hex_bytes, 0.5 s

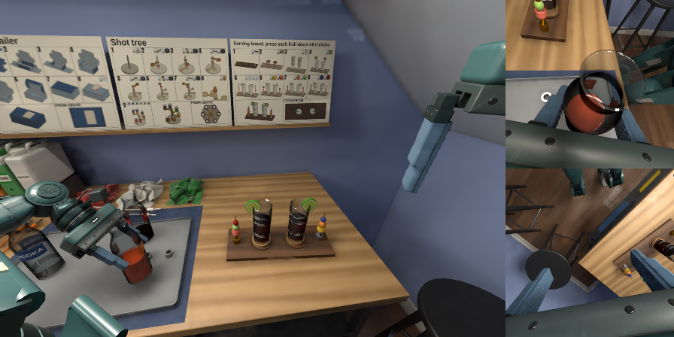R 225 105 143, 0 100 0, -90 0 44, 110. L -287 388 298, 73 67 -10, -13 0 -99, 58. Base. Head 26 29. Camera 511, 0 48 88, 100 0 0

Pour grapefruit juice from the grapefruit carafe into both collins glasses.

80080080080080080000087D7B67F881F7D584D956800800800800800
